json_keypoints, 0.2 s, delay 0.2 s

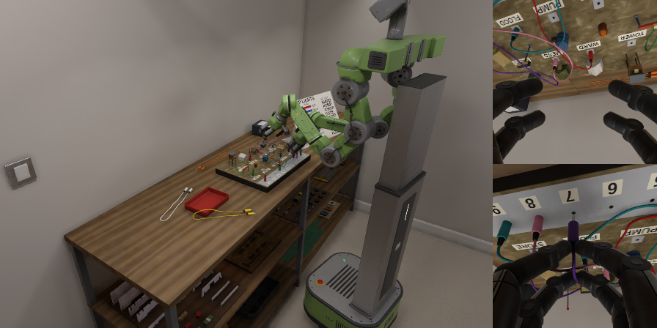R 470 45 104, 55 0 -83, 1 100 1, 2, tips 18 -10 146, 18 8 146, -18 8 148, -18 -4 148. L 503 200 228, 57 -11 -82, 18 98 -1, 60, tips 18 38 139, 18 -38 138, -18 -38 139, -18 38 139. Base. Camera -598 1426 921, 64 -61 -47, -69 -72 0
{"right": {"points": [403.6, 44.8, 204.2, 469.6, 33.9, 104.1, 469.8, 56.0, 104.2], "thumb": [18.4, -10.2, 146.3], "index": [18.4, 7.9, 146.2], "middle": [-18.4, 7.7, 147.6], "ring": [-18.4, -4.0, 147.6]}, "left": {"points": [434.8, 212.9, 326.2, 510.0, 239.0, 227.9, 495.6, 160.0, 228.6], "thumb": [18.2, 38.4, 138.9], "index": [18.4, -37.9, 138.4], "middle": [-18.4, -38.0, 138.5], "ring": [-18.4, 38.0, 138.6]}, "base": [0.0, 0.0, 0.000]}

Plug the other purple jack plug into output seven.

{"right": {"points": [404.3, 44.9, 202.5, 470.3, 34.8, 102.3, 470.4, 54.8, 102.4], "thumb": [18.4, -6.3, 145.3], "index": [18.4, 1.9, 144.2], "middle": [-18.4, -2.4, 143.5], "ring": [-18.4, 5.9, 143.6]}, "left": {"points": [431.9, 213.7, 325.3, 506.0, 241.9, 226.6, 492.5, 162.5, 226.7], "thumb": [18.2, 38.4, 139.0], "index": [18.4, -37.7, 138.0], "middle": [-18.4, -38.7, 138.4], "ring": [-18.4, 38.1, 138.3]}, "base": [0.1, 0.0, 0.000]}
